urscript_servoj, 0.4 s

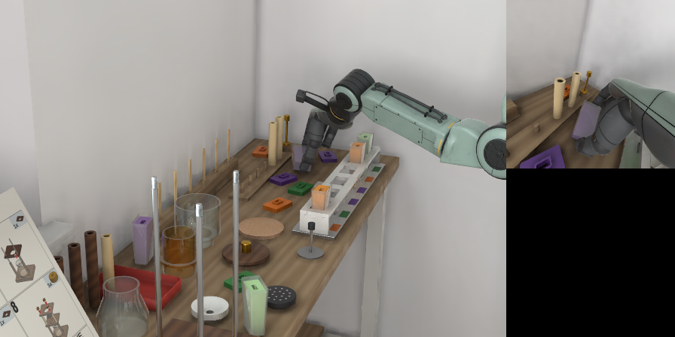R joints -31 8 96 -25 -64 63, 620 258 29, 22 29 -93, 92 -39 10, 48, tips 19 9 148, 20 100 150, 8 53 80, -13 50 72. Torso joints 653. Base. Camera -1054 955 681, 88 -30 -35, -32 -95 1
servoj([-0.5424, 0.1347, 1.6763, -0.4363, -1.1172, 1.0974])
rq_move(148)
set_thumb([0.019, 0.009, 0.148])
set_index([0.020, 0.100, 0.150])
set_middle([0.008, 0.053, 0.080])
set_ring([-0.013, 0.050, 0.072])
set_torso([0.653])
set_base([0.000, 0.000, 0.0000])

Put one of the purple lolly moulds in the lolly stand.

servoj([-0.5724, 0.1349, 1.6815, -0.4969, -1.1769, 1.1912])
rq_move(181)
set_thumb([0.019, 0.016, 0.148])
set_index([0.019, 0.095, 0.150])
set_middle([0.008, 0.053, 0.081])
set_base([0.000, 0.000, -0.0004])
